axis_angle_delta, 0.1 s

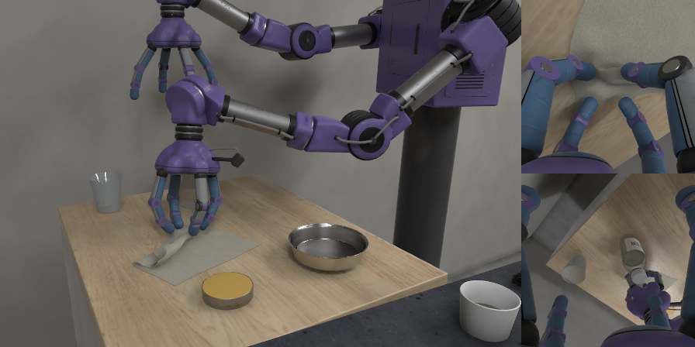R 737 0 275, 0 0 -100, -36 93 0, 195, tips 0 -110 179, 109 0 179, 0 109 179, -109 0 179. L 728 295 23, 8 22 -97, -42 89 17, 50, tips 0 36 179, 35 1 178, 0 -34 178, -35 0 179. Camera 721 1176 401, -17 -94 -29, -99 17 0

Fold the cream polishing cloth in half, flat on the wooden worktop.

right position: 0.0 0.0 0.0
left position: -0.1 0.1 -0.2; rotation: 0.18 -0.06 -0.98 0.3; gripper: 5.2; thumb: 0.0 0.0 0.0; index: 0.0 -0.1 0.0; middle: 0.0 -0.1 0.1; ring: 0.0 0.0 0.1
